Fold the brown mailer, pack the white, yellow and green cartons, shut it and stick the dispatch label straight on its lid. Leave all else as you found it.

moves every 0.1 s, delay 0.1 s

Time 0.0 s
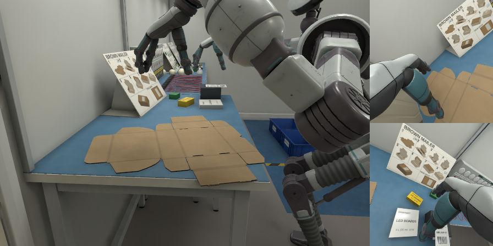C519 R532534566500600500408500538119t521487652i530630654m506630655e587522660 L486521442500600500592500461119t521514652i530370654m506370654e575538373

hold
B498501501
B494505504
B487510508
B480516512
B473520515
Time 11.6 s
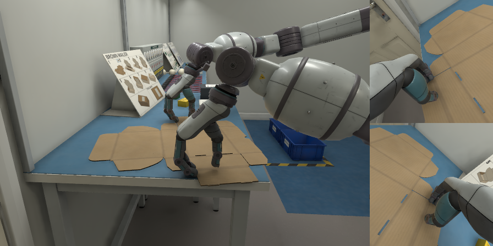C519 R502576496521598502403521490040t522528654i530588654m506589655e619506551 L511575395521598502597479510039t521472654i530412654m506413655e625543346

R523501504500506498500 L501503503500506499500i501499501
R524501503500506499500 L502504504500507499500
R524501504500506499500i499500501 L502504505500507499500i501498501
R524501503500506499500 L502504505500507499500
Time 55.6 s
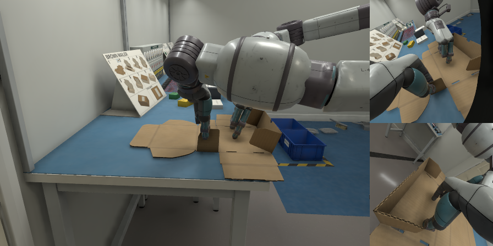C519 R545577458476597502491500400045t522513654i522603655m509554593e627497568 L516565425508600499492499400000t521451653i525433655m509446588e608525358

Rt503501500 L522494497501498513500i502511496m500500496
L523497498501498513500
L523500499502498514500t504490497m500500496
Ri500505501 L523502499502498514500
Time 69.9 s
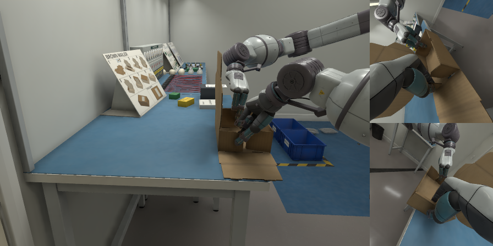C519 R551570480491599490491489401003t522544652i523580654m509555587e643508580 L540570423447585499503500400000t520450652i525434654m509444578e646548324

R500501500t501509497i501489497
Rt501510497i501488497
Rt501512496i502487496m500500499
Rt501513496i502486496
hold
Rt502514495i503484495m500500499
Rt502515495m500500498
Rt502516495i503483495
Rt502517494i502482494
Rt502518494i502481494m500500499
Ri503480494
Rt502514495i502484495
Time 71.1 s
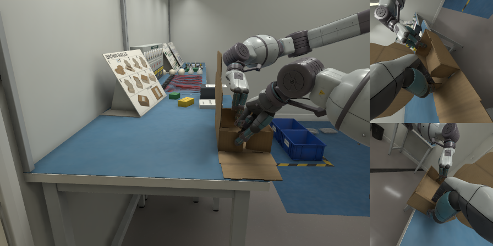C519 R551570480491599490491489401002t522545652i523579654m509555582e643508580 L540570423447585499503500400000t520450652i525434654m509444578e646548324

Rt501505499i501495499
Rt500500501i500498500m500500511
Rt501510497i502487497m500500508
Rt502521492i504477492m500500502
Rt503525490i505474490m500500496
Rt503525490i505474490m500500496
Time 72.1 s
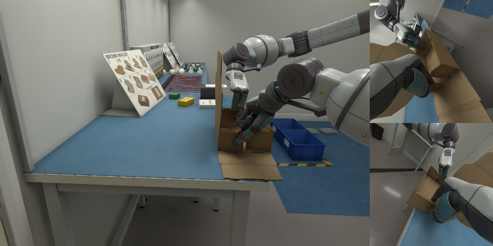C519 R550570480491599490491489401001t522545652i525578654m509554583e643508580 L540570423447585499503500400000t520450652i525434654m509444578e647548324

Rm500501497
hold
hold
R501506500t502520493i502478493
R501510500t501517494i501481494
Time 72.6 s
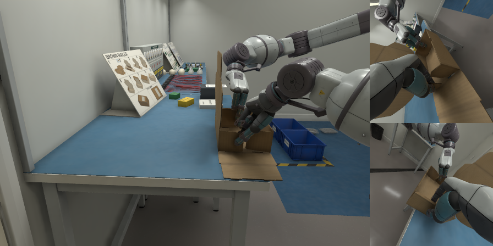C519 R550570480490599490491489401002t522545652i525578654m509555579e643508580 L540570423447585499503500400000t520450652i525434654m509444578e646548324

R501514501t501515495i501484495
R500518501t502513496i502485496
R499522501501500499500t501512497i502486496
R499525501t501511497i502486496e499505497
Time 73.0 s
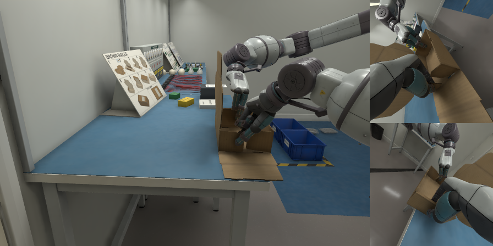C519 R551571480490599489491488401002t521545652i523579654m509555579e644510579 L540570423447585499503500400000t520450652i525434654m509444578e647548324

Rt502511497i502486497
Rt502511497i502487497m500500501
hold
R500518502
Ri502487497
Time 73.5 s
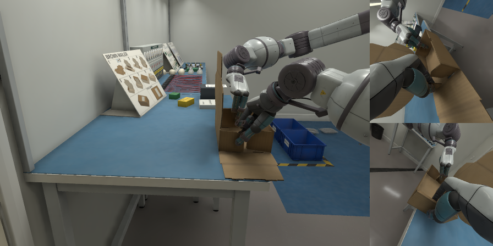C519 R551573480490599490491489401005t521543653i523580655m509556577e643509580 L540570423447585499503500400000t520450652i525434654m509444578e647548324

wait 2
R500511502t502517494i503481494m500499502
R500504501t503525491i504473491
R499497501t504526490i505472490
R499491500t503520493i504479493m500500501
R499490500t501507498i501493498
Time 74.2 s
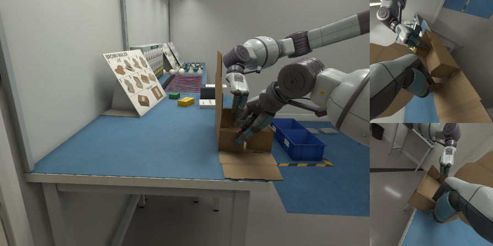C519 R551572480491599490491489401004t521543653i523579654m509556579e643509580 L540570423447585499503500400000t520450652i525434654m509444578e646548324

Rt499500500i499500500m500500499
Rt499501500m500500499
Rt500503499i500496499m500499514
Rt502515496i502485496m500499512
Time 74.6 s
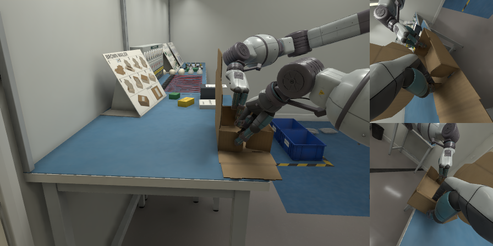C519 R551570480491599491491490401007t521541653i523581655m509556579e643508580 L540570423447585499503501400000t520450652i525434654m509444578e646548324

Rt503525491i504476492m500500505
Rt503528489i504475491m500500496
hold
Rm500500496
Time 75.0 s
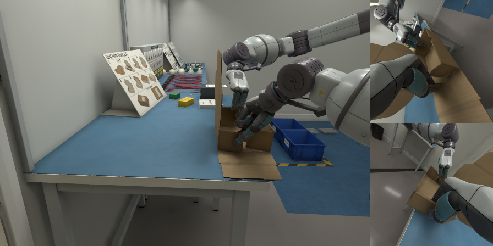C519 R550570480491599490491490401002t521543653i523578654m509554585e643508580 L540570423447585499503500400000t520450652i525434654m509444578e646548324

Rm500500496
Rm500500496
hold
Rt503527490m500501498
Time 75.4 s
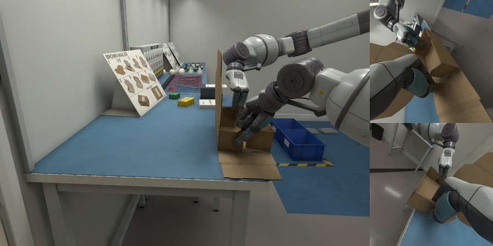C519 R550570480491599490491489401002t521543653i523578654m509554580e643508580 L540570423447585499503500400000t520450652i525434654m509444578e646548324

hold
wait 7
Rt502514496i502487497
Rt500501500i500499500
Rt501509497i501493498m500499512
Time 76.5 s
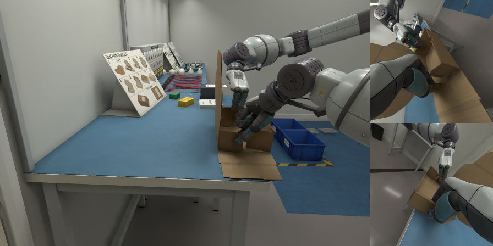C519 R551570480491599490491489401004t521542653i523578655m509555579e643508580 L540570423447585499503500400000t520450652i525434654m509444578e646548324

Rt502521493i503483494m500499509
Rt503530489i504475491m500500502
Rm500500496
Rt503528489m500500496
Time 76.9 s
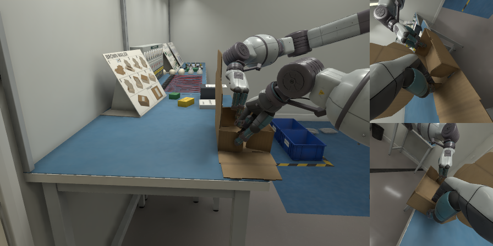C519 R551570480491599490491490401002t521543653i523577654m509554585e643508580 L540570423447585499503500400000t520450652i525434654m509444578e646548324

Rm500500496
Rm500500496
hold
Rm500501498
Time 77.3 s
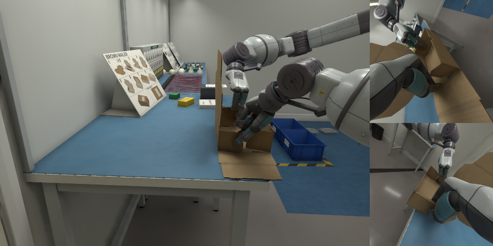C519 R551570480491599490491489401002t521543653i523577654m509555580e643508580 L540570423447585499503500400000t520450652i525434654m509444578e646548324

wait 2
R500504500t503523492i504480493m500501499
R500508500t502520493i503483494
R500511500t502518494i502485495
R500512500t501516495i501487496
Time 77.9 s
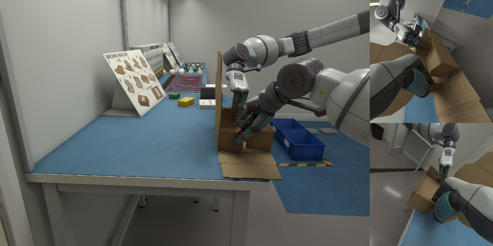C519 R551571480491599490491489401003t522543653i524578654m509556579e643509580 L540570423447585499503500400000t520450652i525434654m509444578e646548324

R500515500t501515495i502488497
R500519500t502514496i502488497
R500523500t502513496i502489497
R500524501e499505497
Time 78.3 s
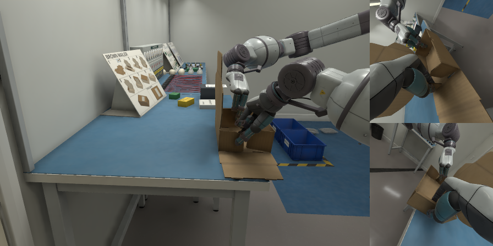C519 R551573480490599490491489401004t521543653i523579654m509556578e644510579 L540570423447585499503500400000t520450652i525434654m509444578e647548324

R500521501t502513496
hold
hold
Ri501489498
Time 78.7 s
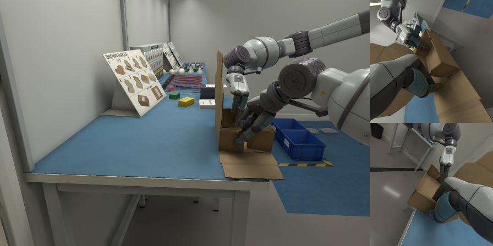C519 R550573480490599490491489401006t521542653i523579654m509557576e643509579 L540570423447585499503500400000t520450652i525434654m509444578e647548324

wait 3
R500515502t503520494i503482495m500498503
R500510502t503528490i504474491
R500504501t504529490
R500499501m500500502
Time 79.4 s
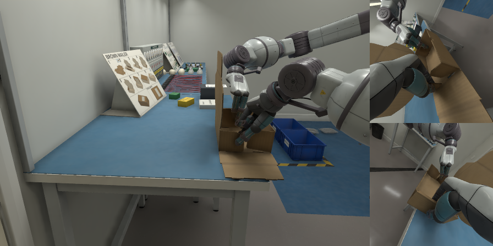C519 R551573480490599490491490401004t521542653i523579654m509556577e643509579 L540570423447585499503500400000t520450652i525434654m509444578e647548324

R500494500t504528489i505474490
R500490500t503521492i504480493m500500501
R499491500t501507498i501493498
Rt499500500i499500500m500499500
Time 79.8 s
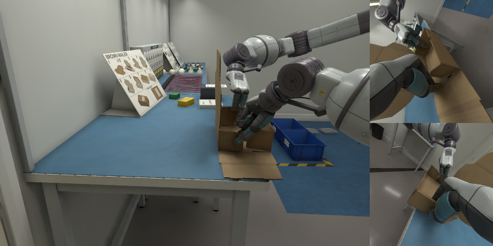C519 R551570480490599491491490401005t521542653i524579655m509556578e643508580 L540570423447585499503500400000t520450652i525434654m509444578e646548324

R500500500t499500500i499501500
Rm500500499
Rt501506498i501495499m499499514
Rt502517495i502484496m499499512
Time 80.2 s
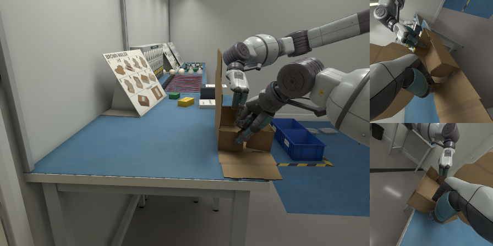C519 R551570480491599491491490401007t521540654i523582655m509555581e643508580 L540570423447585499503501400000t520450652i525434654m509444578e646548324

Rt503527491i504474492m500500505
Rt503529489i504474490m500500496
hold
Rm500500496
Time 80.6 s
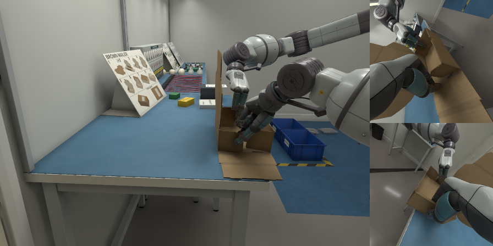C519 R551570480491599490491490401002t521543653i524577654m509554585e643508580 L540570423447585499503500400000t520450652i525434654m509444578e646548324

Rm500500496
Ri504476491m500500496
hold
Rm500501498
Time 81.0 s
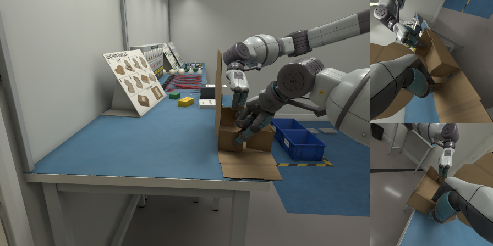C519 R551570480491599490491490401002t521543653i524577654m509555580e643508580 L540570423447585499503500400000t520450652i525434654m509444578e646548324

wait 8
Rt501514495i502487496
Rt500499500i500499500
Rt501509497i501493498m500499512
Rt503521494i503483495m500499509
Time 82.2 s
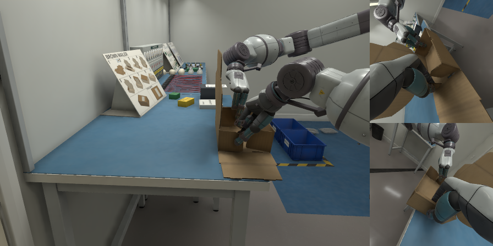C519 R551570480491599490491490401005t521541653i523577654m509555580e643508580 L540570423447585499503500400000t520450652i525434654m509444578e647548324

Rt503530489i504475491m500500502
Rt503529489m500500496
Rm500500496
Rm500500496
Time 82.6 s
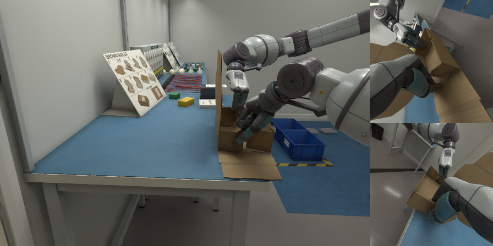C519 R551570480491599490491490401002t521543653i524576654m509554584e643508580 L540570423447585499503500400000t520450652i525434654m509444578e646548324

Rm500500496
hold
Rm500501498
hold
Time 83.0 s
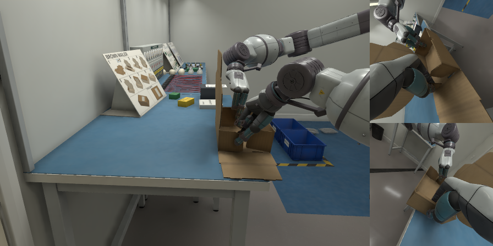C519 R551570480491599490491489401002t521543653i524576654m509555580e643508580 L540570423447585499503500400000t520450652i525434654m509444578e646548324

hold
R500504500t503524492i504480493m500501499
R500508500t502521493i503483494
R500511500t502518494i503485495
R500511500t501517495i501487496
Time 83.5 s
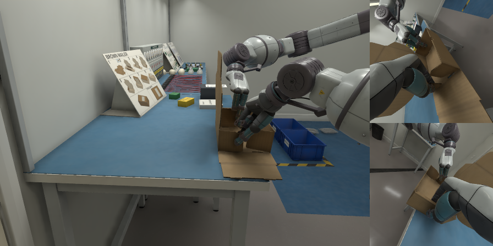C519 R551571480491599490491489401003t522543653i524576654m509556579e643509580 L540570423447585499503500400000t520450652i525434654m509444578e646547324

R499515500t501516495i501488496
R499519500t501515496i501489497
R499522500t502514496
R500523500t502513496i502489497e500505498
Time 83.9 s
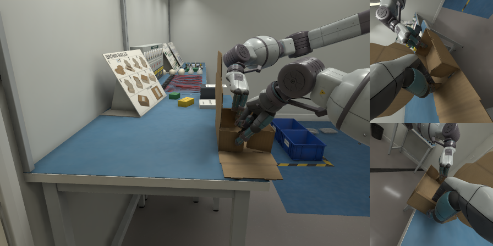C519 R551573480490599490491489401004t521543653i523578654m509556578e643510579 L540570423447585499503500400000t520450652i525434654m509444578e647548324

R500521501
hold
hold
R500515501t502517495i502487497m500499503
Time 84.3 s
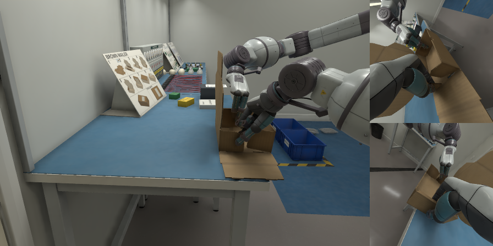C519 R550573479489599490491489401005t521542653i524577654m509557576e643509579 L540570423447585499503500400000t520450652i525434654m509444578e647548324

R500510501t503526491i503479493
R500505501t503529489i504475491
R500500501
R500495500
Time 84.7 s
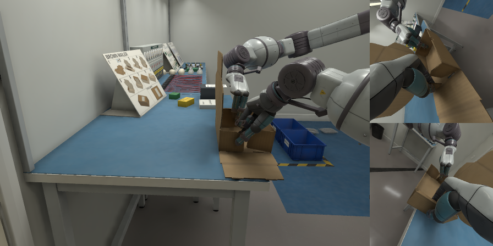C519 R551573480491599490491489401004t521542653i524577654m509556578e643509580 L540570423447585499503500400000t520450652i525434654m509444578e647548324

R500491500t502522493i503481494m500500501
R499491500t501508498i501493498
Rt500500499i500501500m500500499
Rt500500499m500500499
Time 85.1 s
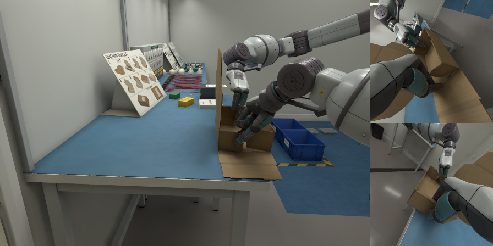C519 R551570480491599491491490401006t521541654i523578654m509557578e643508580 L540570423447585499503500400000t520450652i525434654m509444578e646548324

Rt500501500
Rt501511498i501492498m500498514
Rt503522493i503481494m500498511
Rt504530489i505473490m500499504
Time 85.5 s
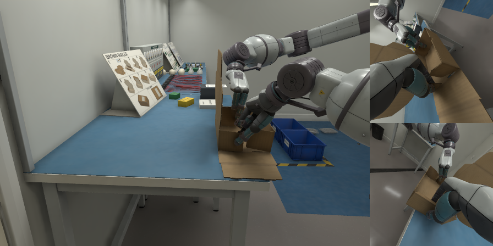C519 R550570480491599491491490401003t521542653i524577654m509554587e643508580 L540570423447585499503500400000t520450652i525434654m509444578e646548324

Rm500500496
hold
Rm500500496
Rm500500497
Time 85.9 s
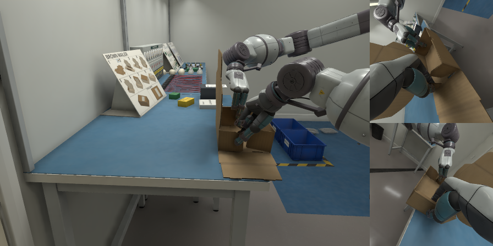C519 R550570480491599490490490401001t522543653i525576654m509554582e643508580 L540570423447585499503500400000t520450652i525434654m509444578e646548324

Rm500501497
hold
hold
hold
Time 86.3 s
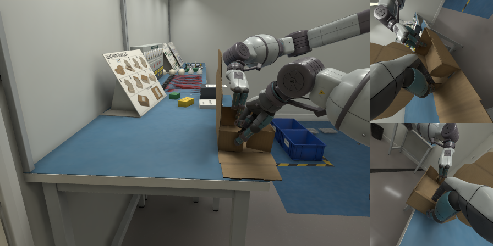C519 R551570480491599490490490401002t522543653i525575654m509555580e643508580 L540570423447585499503500400000t520450652i525434654m509444578e646548324

hold
hold
hold
hold
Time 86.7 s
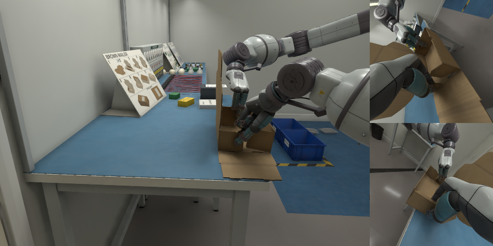C519 R551570480491599490490490401001t522543653i526575654m509555579e643508580 L540570423447585499503500400000t520450652i525434654m509444578e646548324

hold
Ri502478492m500501499
hold
hold
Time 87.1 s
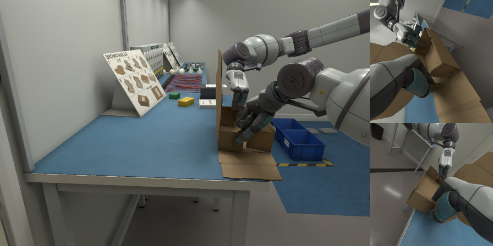C519 R551570480491599490490490401001t522543653i524574654m509556579e643508580 L540570423447585499503500400000t520450652i525434654m509444578e646548324

hold
Rt502521493i503484494
Rt501507498i501494498
Rt500504499i500501500m499498514
Rt501515495i501490497m499498511
Rt502525491i503480493m500500504
Rt503529489i504476491m500500496
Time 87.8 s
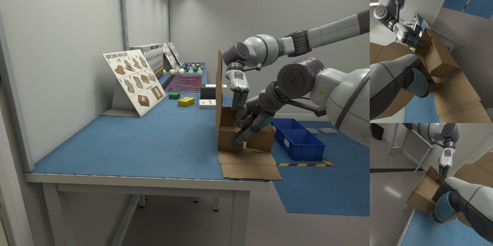C519 R551570480491599490491490401001t522543653i524575654m508554588e643508580 L540570423447585499503500400000t520450652i525434654m509444578e646548324

Rm500500496
Rm500500496
Rm500500496
hold
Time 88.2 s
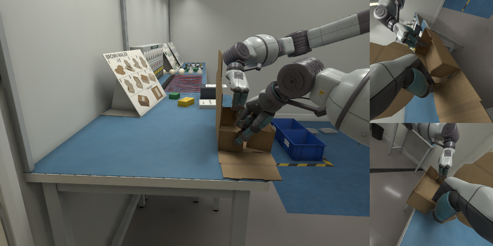C519 R551570480491599490491490401000t522544653i524573653m509554583e643508580 L540570423447585499503500400000t520450652i525434654m509444578e646548324

Rm500501497
hold
hold
hold
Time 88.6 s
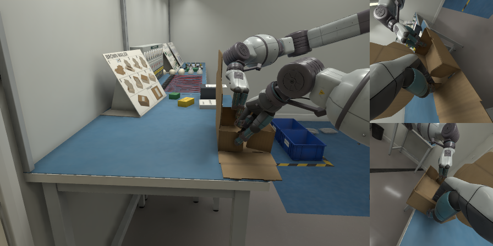C519 R551570480491599491491490401000t522545653i524572653m509555579e643508580 L540570423447585499503500400000t520450652i525434654m509444578e646548324

hold
hold
R500504499t502524491i503482493m500501499
R500508500t502520493i503486495
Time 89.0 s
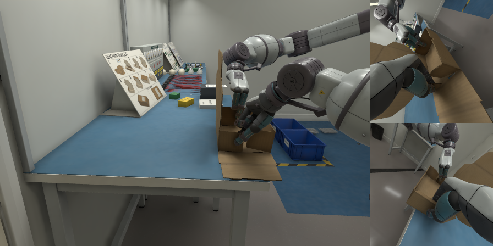C519 R551570480491599491491490401000t522545653i524572653m509555579e643508580 L540570423447585499503500400000t520450652i525434654m509444578e646548324

R500511500t501517494i502488496
R500511500t501516495i501490497
R500515500t501514495i501491497
R500519500t501513496i501492498
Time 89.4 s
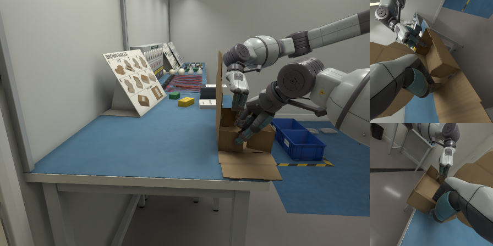C519 R551571480490599490490489401000t522545653i524573653m509556578e643509580 L540570423447585499503500400000t520450652i525434654m509444578e647548324

R500521500t501511497e500505498
R500523501i501493498
R500523501
hold
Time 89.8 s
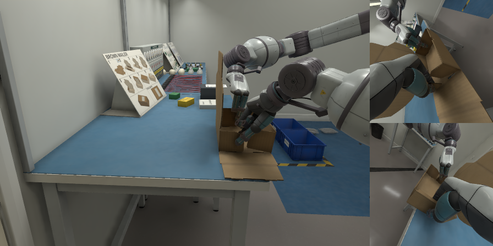C519 R550572480489599490491489401001t521544653i524573653m509557576e643509579 L540570423447585499503500400000t520450652i525434654m509444578e647548324

Rt501512496i501494498
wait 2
Rt501512497
hold
R500520502t502519494i502488496m500499504
R500515502t503527490i504481492
R500509502i504480492
